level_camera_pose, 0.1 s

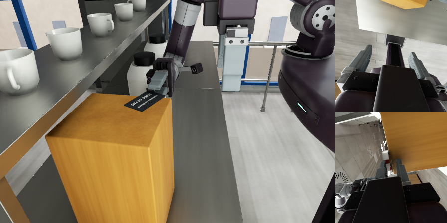R -38 247 499, -21 0 -98, 0 100 0, 26. L 99 153 386, 0 100 0, 12 0 99, 94. Camera 546, -2 52 86, 100 4 0
R490562375479500402500600500026 L525538346500600500512500599094

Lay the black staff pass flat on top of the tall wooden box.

R490562375479500402500600500047
